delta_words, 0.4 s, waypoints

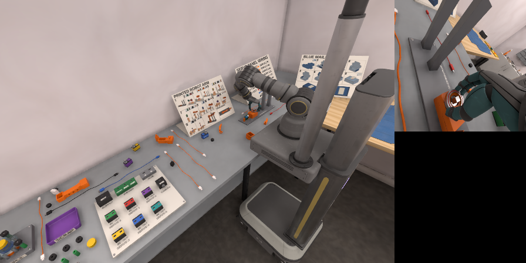R 326 730 1108, 1 100 2, 93 0 -36, 35, tips 13 14 105, 20 62 105, 6 62 105. Base. Camera 785, -7 62 78, 99 11 0

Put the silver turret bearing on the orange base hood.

R down 2 close 2t500500500i500501500m499501500 B500500500
